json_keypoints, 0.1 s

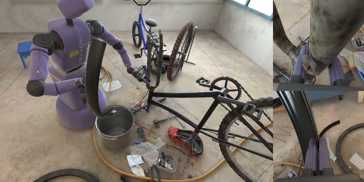R 500 -207 598, 83 -52 -18, -55 -82 -15, 3. L 456 374 375, 93 18 -33, 21 -98 4, 30. Camera 941 -456 1158, -43 59 -68, 79 61 3
{"right": {"points": [399.5, -144.1, 618.9, 505.8, -197.6, 599.6, 493.3, -216.3, 596.1]}, "left": {"points": [344.7, 351.5, 414.6, 461.0, 349.3, 376.2, 450.7, 397.7, 374.1]}}

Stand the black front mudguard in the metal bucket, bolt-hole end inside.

{"right": {"points": [399.1, -144.2, 620.0, 504.7, -198.7, 600.5, 493.5, -215.4, 597.3]}, "left": {"points": [341.1, 351.5, 411.4, 459.1, 341.5, 373.3, 445.4, 405.5, 370.4]}}
